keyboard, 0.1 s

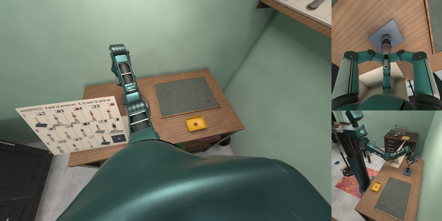R -250 514 515, 0 100 -1, 65 -1 -76, 13, tips 0 -16 136, 12 7 136, -14 8 136. Base. Camera 1494, 0 86 52, 100 0 0

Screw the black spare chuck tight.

> thumb 0 -3 2 index 4 2 2 middle -4 3 2
